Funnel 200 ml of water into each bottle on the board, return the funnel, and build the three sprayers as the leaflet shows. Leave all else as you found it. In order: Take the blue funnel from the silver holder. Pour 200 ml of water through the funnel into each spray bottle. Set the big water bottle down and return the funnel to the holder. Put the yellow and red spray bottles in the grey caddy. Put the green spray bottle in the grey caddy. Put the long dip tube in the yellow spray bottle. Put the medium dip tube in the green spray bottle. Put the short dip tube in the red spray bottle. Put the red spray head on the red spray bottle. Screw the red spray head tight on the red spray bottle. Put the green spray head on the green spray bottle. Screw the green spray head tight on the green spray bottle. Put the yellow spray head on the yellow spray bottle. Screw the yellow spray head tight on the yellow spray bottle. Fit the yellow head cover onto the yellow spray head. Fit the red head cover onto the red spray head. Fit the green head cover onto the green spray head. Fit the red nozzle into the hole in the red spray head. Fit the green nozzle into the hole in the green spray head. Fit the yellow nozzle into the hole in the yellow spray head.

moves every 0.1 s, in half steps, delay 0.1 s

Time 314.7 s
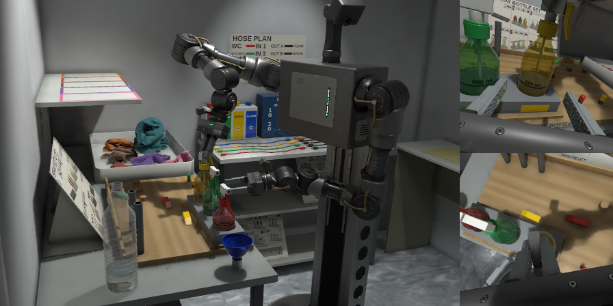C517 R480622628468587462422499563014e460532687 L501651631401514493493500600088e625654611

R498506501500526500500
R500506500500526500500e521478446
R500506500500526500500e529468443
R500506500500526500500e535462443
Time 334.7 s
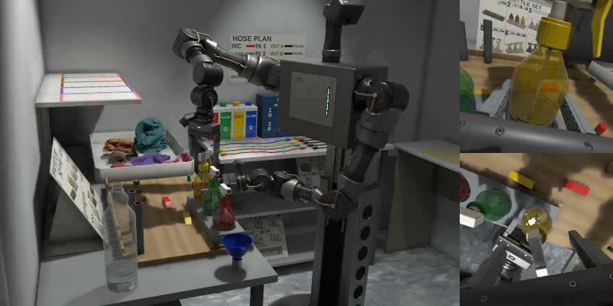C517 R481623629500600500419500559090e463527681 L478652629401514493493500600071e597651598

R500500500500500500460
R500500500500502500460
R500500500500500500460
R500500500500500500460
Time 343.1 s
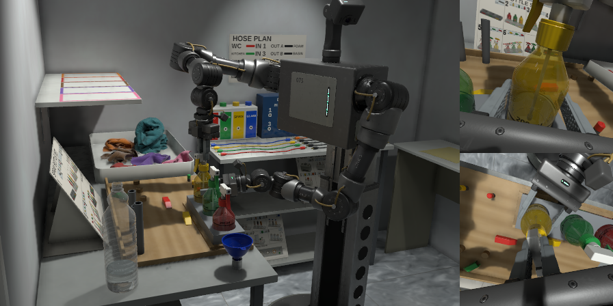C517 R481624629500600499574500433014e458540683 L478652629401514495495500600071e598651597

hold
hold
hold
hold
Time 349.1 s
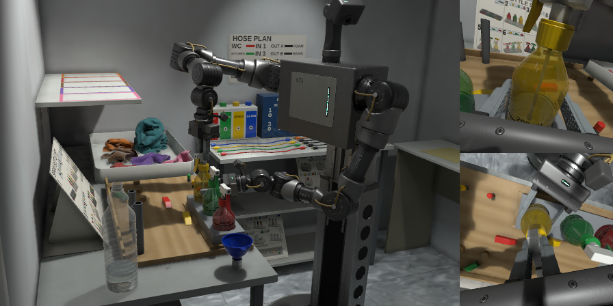C517 R481624629500600499574500433014e458540683 L478652629401514495495500600071e598651597

hold
hold
hold
hold
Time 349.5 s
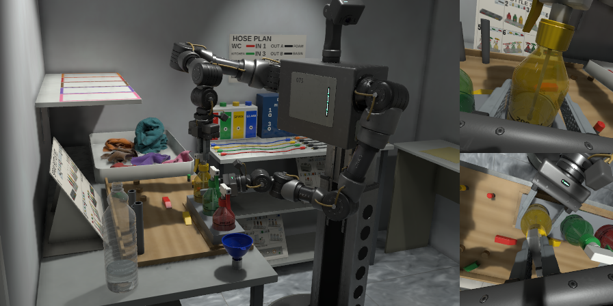C517 R481624629500600499574500433014e458540683 L478652629401514495495500600071e598651597

hold
hold
hold
hold
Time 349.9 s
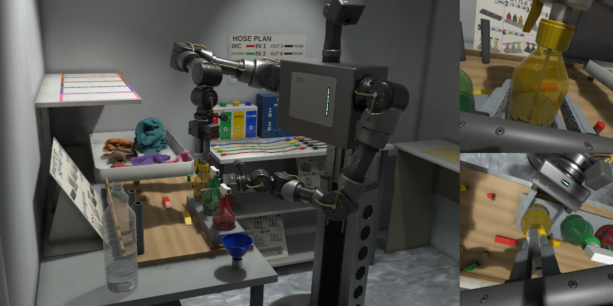C517 R481624629500600499574500433014e458540683 L478652629401514495495500600071e598651597

hold
hold
hold
hold
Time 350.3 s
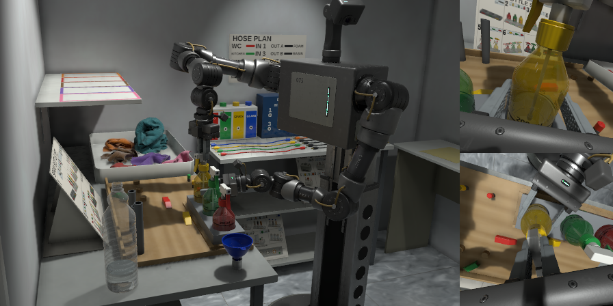C517 R481624629500600499574500433014e458540683 L478652629401514495495500600071e598651597

hold
hold
hold
hold
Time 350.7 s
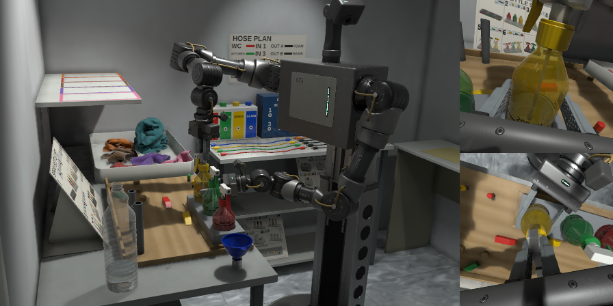C517 R481624629500600499574500433014e458540683 L478652629401514495495500600071e598651597

hold
hold
hold
hold
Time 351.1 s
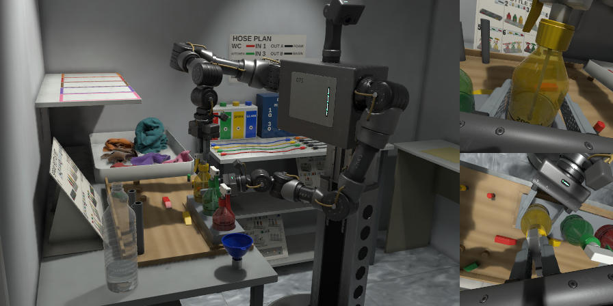C517 R481624629500600499574500433014e458540683 L478652629401514495495500600071e598651597

hold
hold
hold
hold
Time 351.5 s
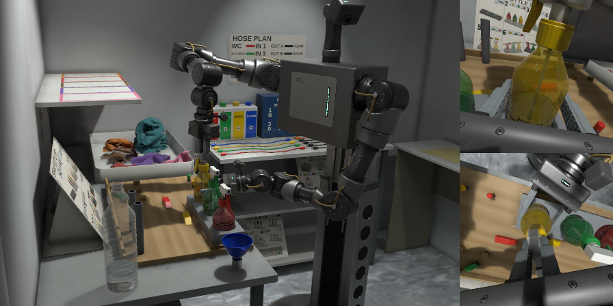C517 R481624629500600499574500433014e458540683 L478652629401514495495500600071e598651597

hold
hold
hold
hold
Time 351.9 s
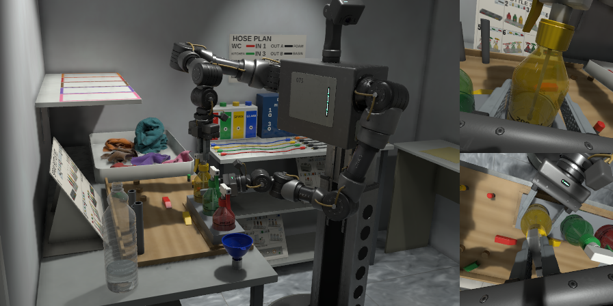C517 R481624629500600499575500433014e458540683 L478652629401514495495500600071e598651597

L500500500500500500515
hold
hold
hold
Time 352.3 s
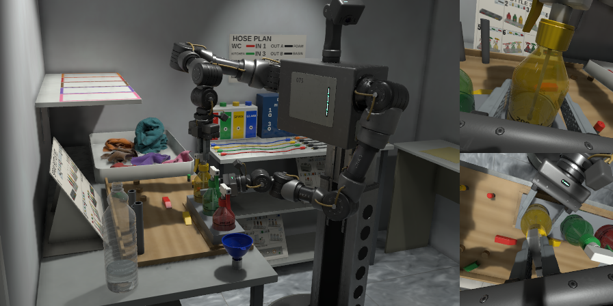C517 R481624629500600499574500433014e458540683 L478652629401514495495500600079e598651597

hold
hold
hold
hold
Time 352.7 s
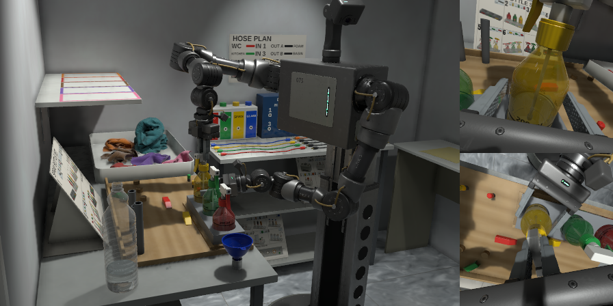C517 R481624629500600499574500433014e458540683 L478652629401514495495500600086e598651597

hold
L506500500
R500498500e503486501 L513498500
Re504480501 L523498500
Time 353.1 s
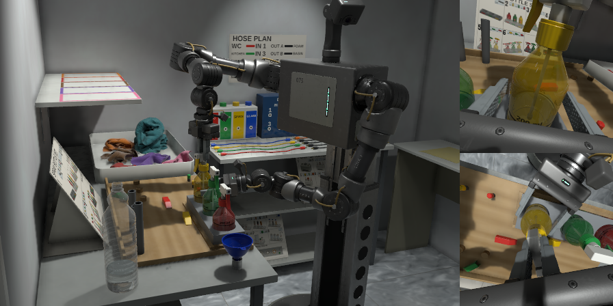C517 R481624629500600499574500433014e459539683 L479652629401514495495500600086e599651596

R500496500 L533498503
R500494500500496500500e506480498 L544498504
R500492500500492500500e506474500 L549498502500498500500
R502492499500484500500e508472497 L554496502
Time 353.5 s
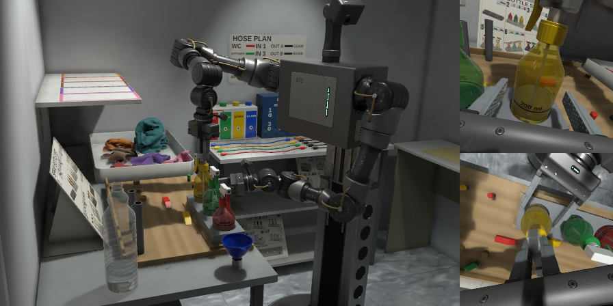C517 R480623629500600500576500434014e459536683 L486651629401514495495500600086e603652596

R502496499500476500500e508480497 L556498503
R500496500500470500500 L554496502
R500498500500466500500 L550494497
R500498500501462502500 L546484492499498504500
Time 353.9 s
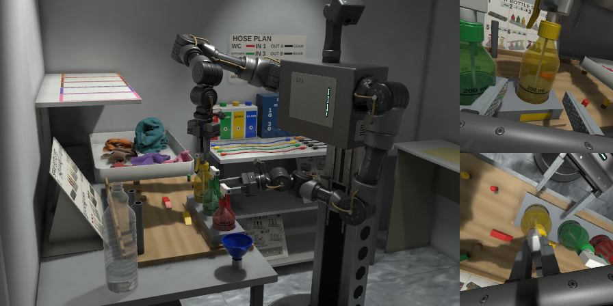C517 R481623629500600500586499449014e460532683 L497651630401514495494500600086e612654596

R500498500501462502500 L540474488500498506500
R500498500500462500500 L536462481499496509500
R500498500500462500500 L531454474500496511500
R500498500500462500500 L529452468498496511500
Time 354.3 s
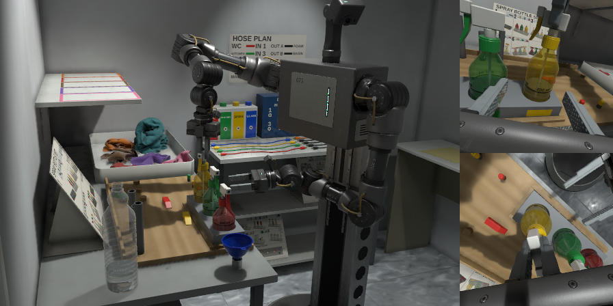C517 R480623629500600500596500473014e461532682 L505645627401510493493500600086e620655595

R500498500500462500500 L530450466498496513500e519498474
R502498499500462500500 L530450464498496513500
R502498499500462500500 L528450465500496513500
R502496499500462500500 L529450467500496511500
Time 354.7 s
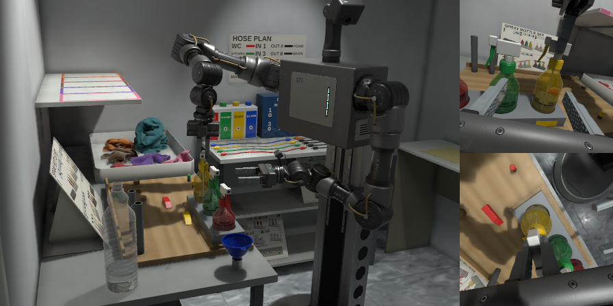C517 R481623629500600500600500504014e461532682 L512634619401500490490500599086e625655589

R500496500500464500500e504488499 L529450468498496511500
R500498500498466501500 L526454472498496511500
R500498500499470503500 L523460475500496511500
R500498500501478502500 L515472482
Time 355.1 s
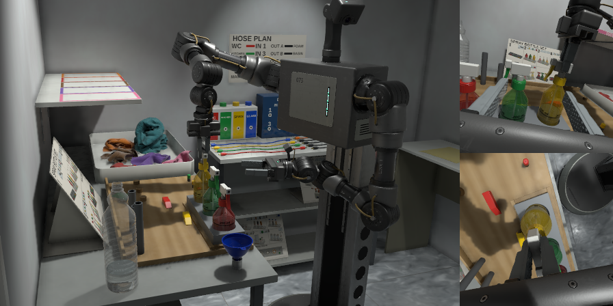C517 R481623629500600499597500525014e461531682 L516625614401494488488500599086e628654587

R500498500500488500500 L509482490499498504500
R500498500500494500500 L503490497
L502496499
hold
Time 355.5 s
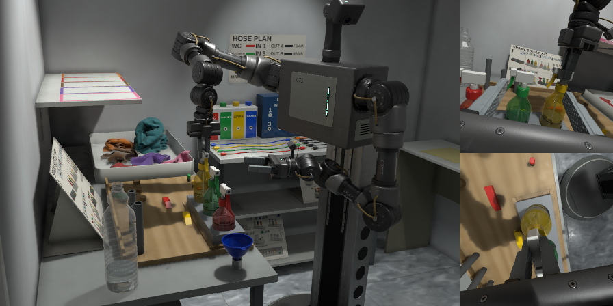C517 R481623629500600500594500534014e461530682 L518622612401491487487500599086e630654586

hold
hold
L500500500
hold
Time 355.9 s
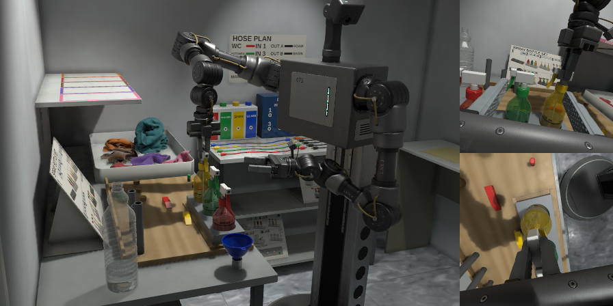C517 R481623629500600500594500534014e461530682 L518622612401491487487500599086e630654586

hold
hold
hold
hold
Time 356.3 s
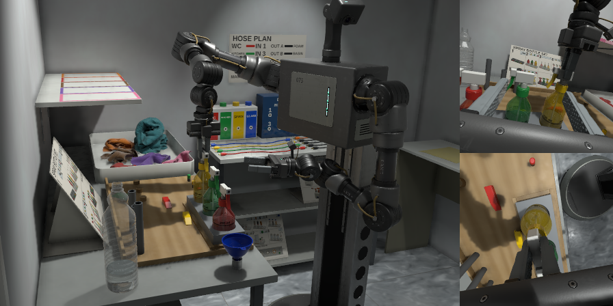C517 R481623629500600500594500534014e461530682 L518622612401491487487500599086e630654586

hold
hold
hold
R502500499
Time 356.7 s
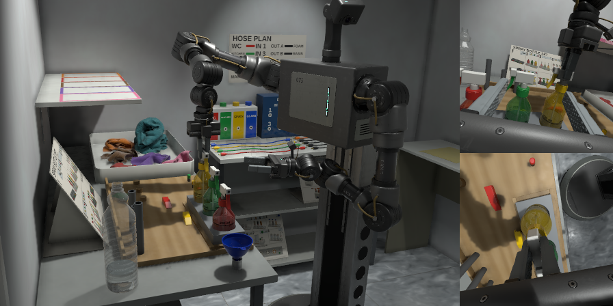C517 R481623629500600500594500534014e461530682 L518622612401491487487500599086e630654586

R503502501
R503504501
R503504503500500500536
hold
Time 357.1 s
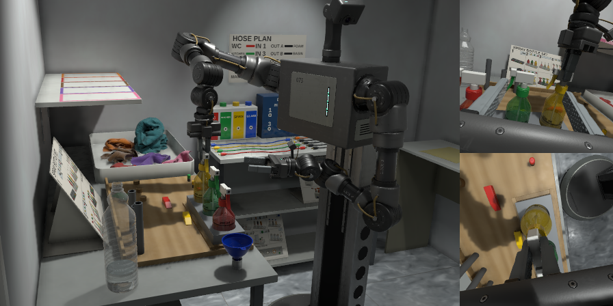C517 R481624629500600499594500533014e461531682 L518622612401491487487500599086e630654586

hold
hold
hold
hold
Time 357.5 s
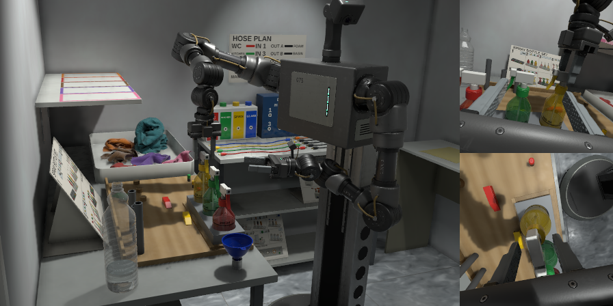C517 R481624629500600499594500533050e461531682 L518622612401491487487500599086e630654586

hold
hold
hold
hold
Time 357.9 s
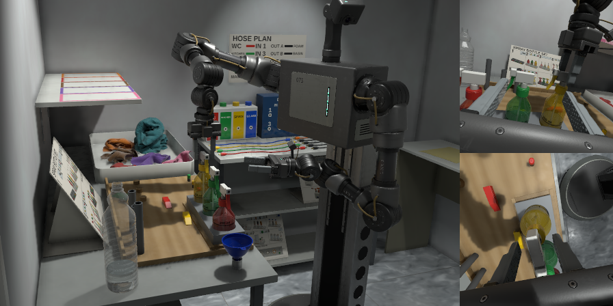C517 R481624629500600499594500534050e461531682 L518622612401491487487500599086e630654586

hold
hold
hold
hold
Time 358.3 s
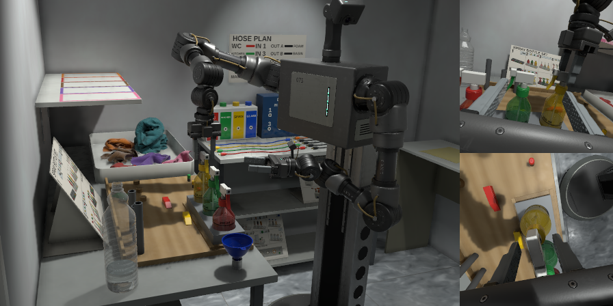C517 R481624629500600499594500534050e461531682 L518622612401491487487500599086e630654586

hold
hold
hold
hold
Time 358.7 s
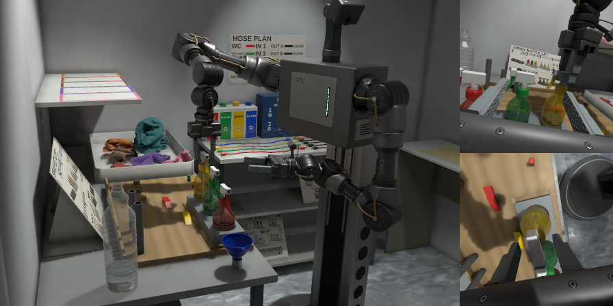C517 R481624629500600499594500534050e461531682 L518622612401491487487500599086e630654586

hold
hold
hold
hold
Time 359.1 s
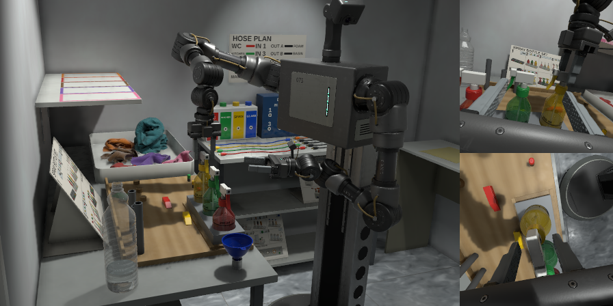C517 R481624629500600499594500534050e461531682 L518622612401491487487500599086e630654586

hold
hold
hold
hold
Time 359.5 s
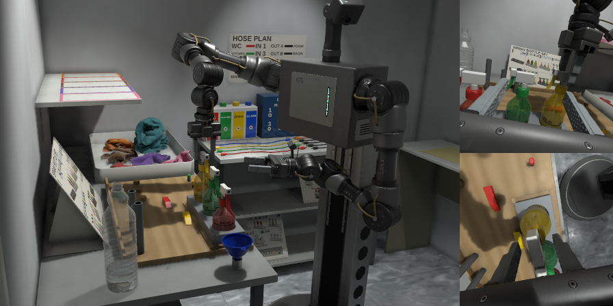C517 R481624629500600499594500534050e461531682 L518622612401491487487500599086e630654586

hold
hold
hold
hold
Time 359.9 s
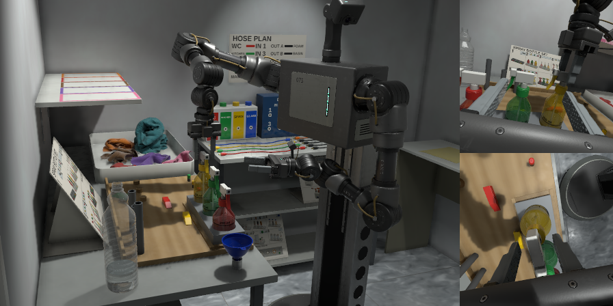C517 R481624629500600499594500534050e461531682 L518622612401491487487500599086e630654586

hold
hold
hold
hold
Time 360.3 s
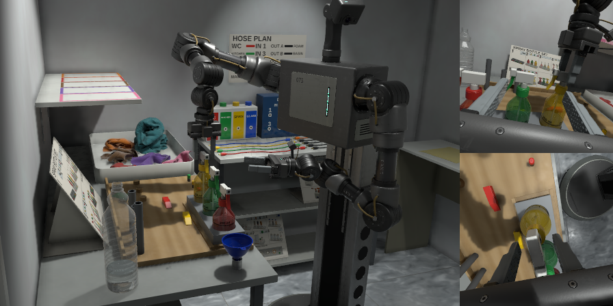C517 R481624629500600499594500534050e461531682 L518622612401491487487500599086e630654586

hold
R500496500
R500492500
R500482500
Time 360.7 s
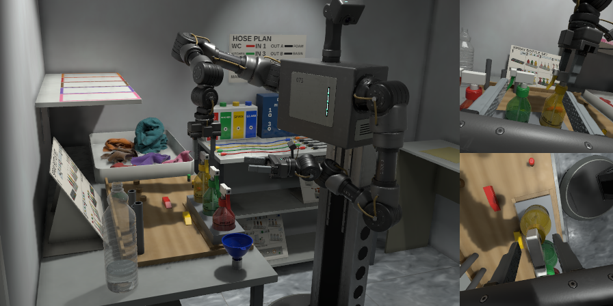C517 R481623629500600499594500534050e461531682 L518622612401491487487500599086e630654586

R500476500
R497468497
R488466491500502500503
R479466484
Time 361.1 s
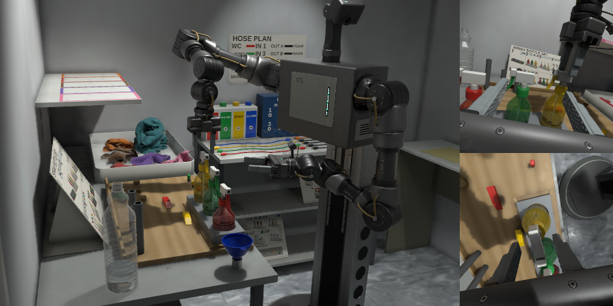C517 R481618629500600499594500533050e462528683 L518622612401491487487500599086e630654586

R469472479500502500495
R457480473
R449490469502502499489e512484479
R445500464502504499500e512490468
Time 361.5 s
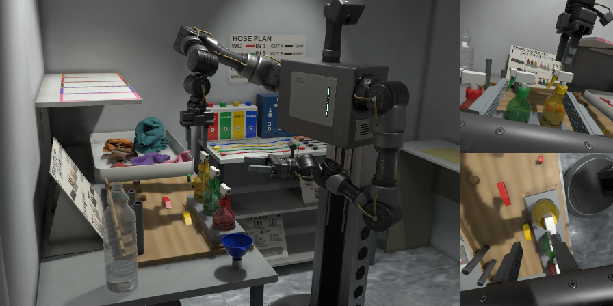C517 R474613624500600499595500532042e463525682 L518622612401491487487500599086e630654586

R446510462501504497497e508504463
R450522460502504493500
R453532464504504488500
R462542465505504483500
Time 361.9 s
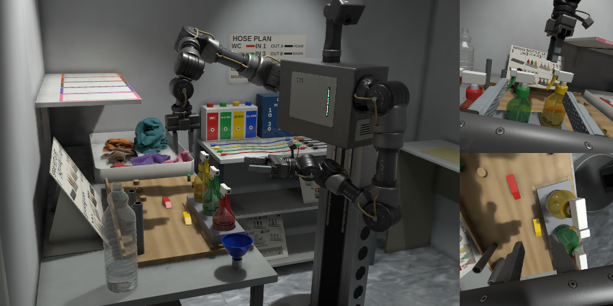C517 R463616616504600501595495530039e465526675 L518622612401491487487500599086e630654586

R471548466505504479496
R477554466507506476500
R480556469506506475500
R486558473507504476500
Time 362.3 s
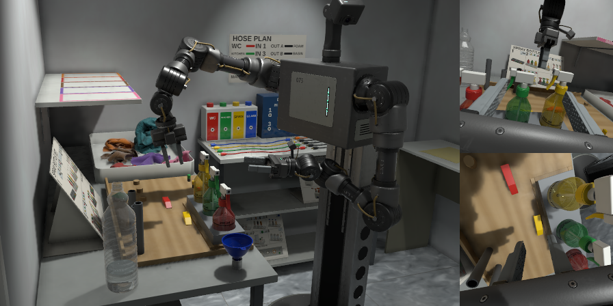C517 R457626609520598506594479526035e466535662 L518622612401491487487500599086e630654586

R491558475505502479500
R498556482503502484500
R502554489502502489503
R507552495502502493500
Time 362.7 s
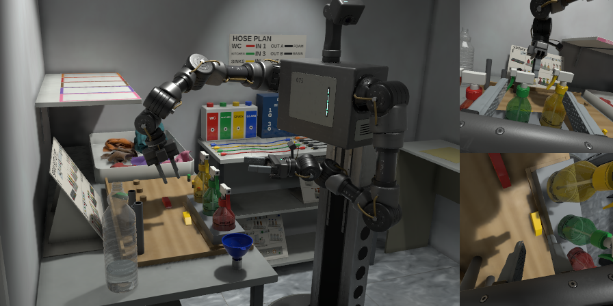C517 R456637605534594509591465523035e472549647 L518622612401491487487500599086e630654586

R513554500501502497497
R516554503
R518552504500500500500
R518548504
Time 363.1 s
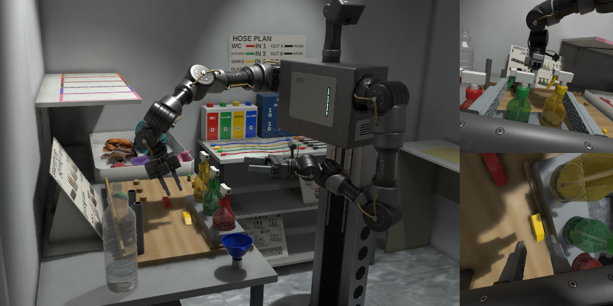C517 R459649605536593509590462522033e473560644 L518622612401491487487500599086e630654586

R518546504
R514538504
R512530504
R507518502
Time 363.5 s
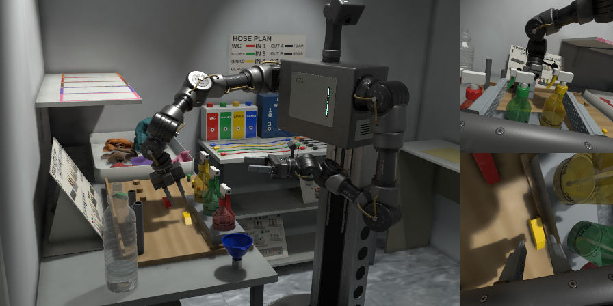C517 R462657606536593509590462522033e472565646 L518622612401491487487500599086e630654586

R504512501
hold
hold
hold
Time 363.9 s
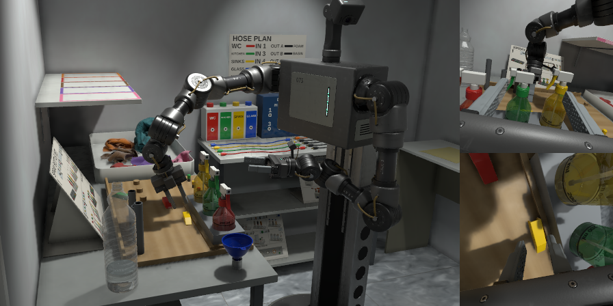C517 R463659606536593509590462522033e472566646 L518622612401491487487500599086e630654586

hold
hold
hold
hold
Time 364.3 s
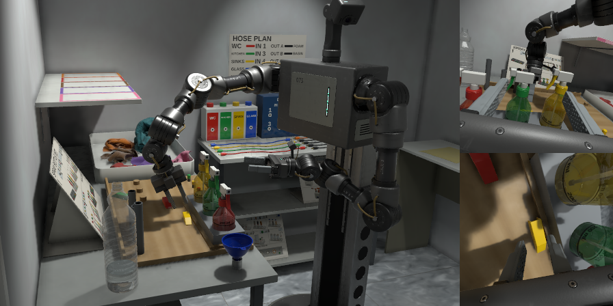C517 R463659606536593509590462522033e472566646 L518622612401491487487500599086e630654586

hold
hold
hold
hold
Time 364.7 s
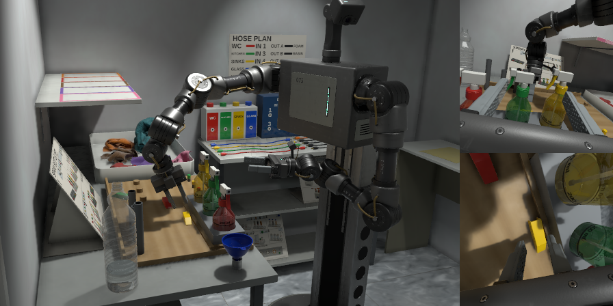C517 R463659606536593509590462522033e472566646 L518622612401491487487500599086e630654586

hold
hold
hold
hold
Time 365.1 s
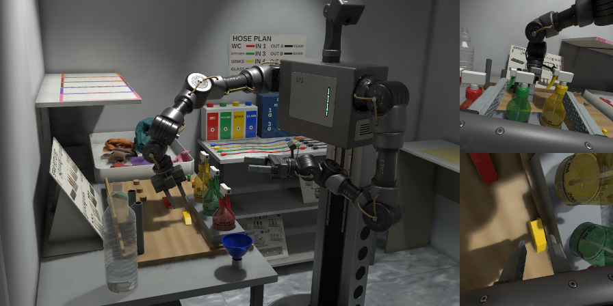C517 R463659606536593509590462522033e472566646 L518622612401491487487500599086e630654586

hold
hold
hold
hold
